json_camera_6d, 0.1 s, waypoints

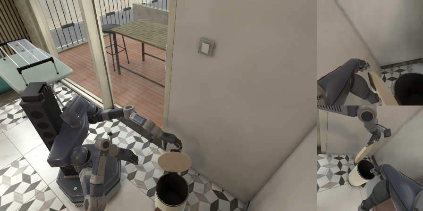R -199 348 1180, -2 75 67, 99 -6 10, 96, tips 15 -12 123, 21 106 124, 4 106 125, -13 107 122, -28 104 102. L 95 301 1280, 27 83 49, -94 11 34, 94, tips 15 8 124, 21 -102 125, 4 -101 125, -13 -102 121, -28 -101 104. Camera 1702, 2 -75 -66
{"right": {"position": [-0.199, 0.348, 1.180], "rotation": [-0.119, -0.663, 0.739, 0.993, -0.063, 0.103], "gripper": 0.096, "thumb": [0.015, -0.012, 0.123], "index": [0.021, 0.106, 0.124], "middle": [0.004, 0.106, 0.125], "ring": [-0.013, 0.107, 0.122], "little": [-0.028, 0.104, 0.102]}, "left": {"position": [0.095, 0.301, 1.280], "rotation": [-0.228, 0.546, -0.806, -0.936, 0.105, 0.336], "gripper": 0.094, "thumb": [0.015, 0.008, 0.124], "index": [0.021, -0.102, 0.125], "middle": [0.004, -0.101, 0.125], "ring": [-0.013, -0.102, 0.121], "little": [-0.028, -0.101, 0.104]}}

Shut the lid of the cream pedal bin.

{"right": {"position": [-0.199, 0.348, 1.180], "rotation": [-0.119, -0.662, 0.740, 0.993, -0.064, 0.102], "gripper": 0.096, "thumb": [0.015, -0.012, 0.123], "index": [0.021, 0.106, 0.124], "middle": [0.004, 0.106, 0.125], "ring": [-0.013, 0.107, 0.122], "little": [-0.028, 0.104, 0.102]}, "left": {"position": [0.095, 0.283, 1.330], "rotation": [-0.226, 0.548, -0.805, -0.939, 0.096, 0.329], "gripper": 0.094, "thumb": [0.015, 0.008, 0.125], "index": [0.021, -0.102, 0.125], "middle": [0.004, -0.101, 0.125], "ring": [-0.013, -0.102, 0.121], "little": [-0.028, -0.100, 0.105]}}
